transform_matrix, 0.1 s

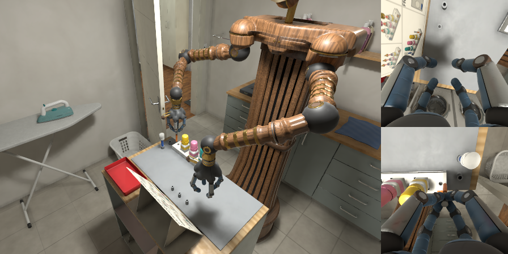R 463 -412 174, 1 -1 -100, -72 -69 0, 10, tips 0 -14 179, 15 0 178, 0 16 179, -15 0 179. L 687 97 193, 0 0 -100, -49 -87 0, 54, tips 0 37 178, 37 0 179, 0 -37 179, -37 0 179. Base. Camera 1236 554 1058, -56 -60 -57, -74 67 2
right matrix: 0.695 -0.719 0.006 0.463 -0.719 -0.695 -0.007 -0.412 0.009 0.000 -1.000 0.174; gripper: 0.010; thumb: 0.000 -0.014 0.179; index: 0.015 0.000 0.178; middle: 0.000 0.016 0.179; ring: -0.015 0.000 0.179
left matrix: 0.872 -0.490 -0.003 0.687 -0.490 -0.872 0.003 0.097 -0.005 -0.001 -1.000 0.193; gripper: 0.054; thumb: 0.000 0.037 0.178; index: 0.037 0.000 0.179; middle: 0.000 -0.037 0.179; ring: -0.037 0.000 0.179
base: 0.000 0.000 0.000

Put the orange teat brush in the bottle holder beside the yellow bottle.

right matrix: 0.694 -0.720 0.000 0.461 -0.720 -0.694 -0.005 -0.399 0.004 0.003 -1.000 0.167; gripper: 0.000; thumb: 0.000 -0.005 0.174; index: 0.004 0.000 0.172; middle: 0.000 0.002 0.171; ring: -0.003 0.000 0.172
left matrix: 0.872 -0.490 -0.003 0.688 -0.490 -0.872 0.004 0.096 -0.005 -0.002 -1.000 0.192; thumb: 0.000 0.036 0.178
